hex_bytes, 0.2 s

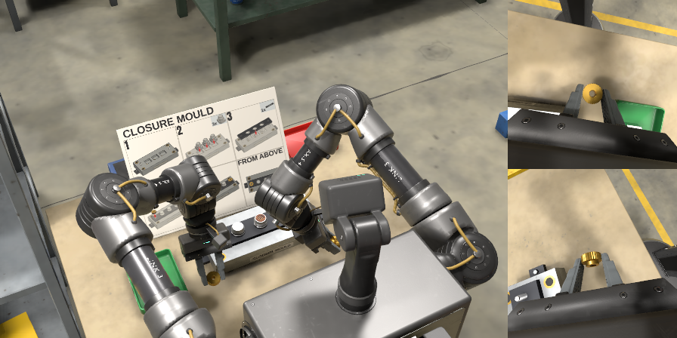R 152 1373 1061, 54 83 14, 24 0 -97, 33. L -134 1367 964, 14 92 -36, -93 0 -36, 32. Base. Camera 2299, -2 72 69, 100 3 0

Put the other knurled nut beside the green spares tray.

7B98448858D29756F1FFF7F38168D9850946795FFF800800800
